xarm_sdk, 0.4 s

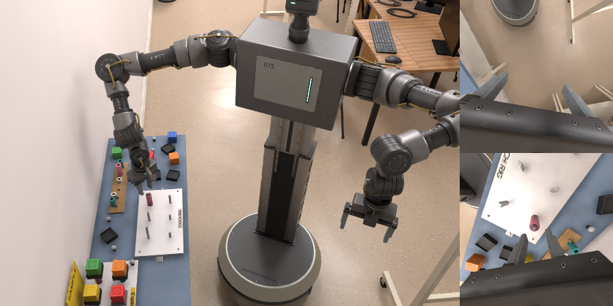R 377 -446 100, 1 0 -100, 95 -30 1, 36. L 465 352 371, 0 0 -100, 0 100 0, 110. Base. Camera 1271 253 1359, -67 -26 -70, -38 93 2
right.set_servo_cartesian([376.5, -446.4, 100.0, 179.5, 0.0, 72.4])
right.set_gripper_position(278)
left.set_servo_cartesian([465.0, 351.6, 371.0, -180.0, 0.0, -180.0])
left.set_gripper_position(850)
base.move(0.0, 0.0, 0.0)

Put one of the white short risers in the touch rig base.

right.set_servo_cartesian([350.0, -528.0, 101.3, 179.9, 0.2, 65.7])
left.set_servo_cartesian([464.6, 351.4, 371.3, -180.0, 0.0, -180.0])
base.move(-0.1, 0.0, 0.0)
